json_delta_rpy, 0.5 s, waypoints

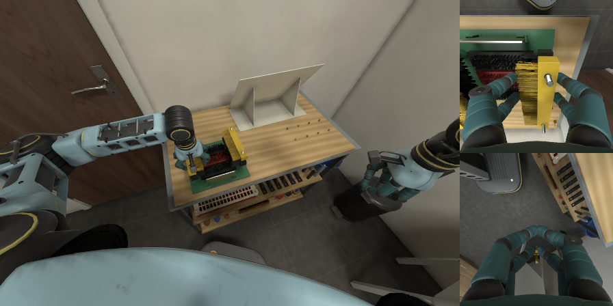R 355 -326 231, 0 0 -100, 100 -6 0, 0, tips 19 -4 130, 19 7 130, -19 7 131, -19 -7 131. L 397 206 129, 13 8 -99, -50 87 0, 53, tips 19 34 131, 19 -34 131, -19 -34 131, -19 35 131. Base. Head 11 54. Camera 123 13 611, 57 12 -81, 20 -98 0

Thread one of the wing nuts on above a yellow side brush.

{"right": {"position": {"x": 45.9, "y": 166.9, "z": -16.7}, "rotation": {"roll": 0.2, "pitch": -0.1, "yaw": 18.2}, "thumb": {"thumb_x": 0.0, "thumb_y": 9.4, "thumb_z": -4.7}, "index": {"index_x": 0.0, "index_y": -13.9, "index_z": -7.1}, "middle": {"middle_x": 0.0, "middle_y": -16.6, "middle_z": -8.1}, "ring": {"ring_x": 0.0, "ring_y": 16.4, "ring_z": -8.2}}, "left": {"position": {"x": 1.7, "y": 2.5, "z": 18.9}, "rotation": {"roll": -0.5, "pitch": 0.0, "yaw": 1.0}, "grip": 0.60, "thumb": {"thumb_x": 0.0, "thumb_y": 8.0, "thumb_z": -0.1}, "index": {"index_x": 0.0, "index_y": -6.7, "index_z": -0.1}, "middle": {"middle_x": 0.0, "middle_y": -6.7, "middle_z": 0.0}, "ring": {"ring_x": 0.0, "ring_y": 7.0, "ring_z": -0.1}}, "base": {"forward": -0.1, "left": 0.1, "turn_left": 0.0}, "head": {"pan": -0.2, "tilt": 0.0}}
